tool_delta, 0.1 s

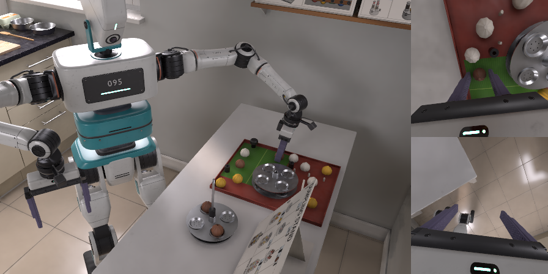R -403 819 787, 0 100 0, -89 0 -45, 128. L 332 952 1275, -13 99 5, -40 0 -92, 53. Base. Camera 1758, 1 56 83, 100 -2 0

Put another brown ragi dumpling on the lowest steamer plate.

R500500500 L500500500500500500496 B500500500
